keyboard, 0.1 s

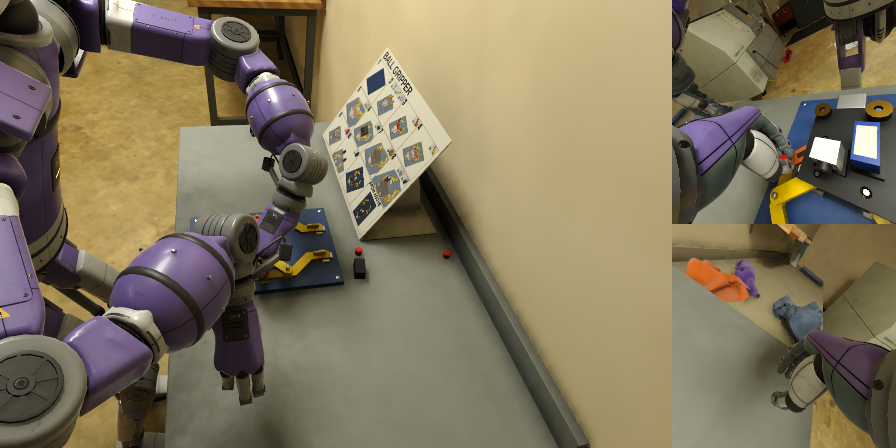R -68 645 316, 0 100 0, 22 0 -98, 28, tips 15 25 124, 24 68 125, 6 69 125, -10 40 66. L -77 691 568, 1 100 0, 54 0 84, 4, tips 16 -36 124, 24 -52 124, 7 -59 125, -10 -43 56. Base. Camera 1575, 7 70 71, 100 -10 0

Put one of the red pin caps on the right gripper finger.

L> x4
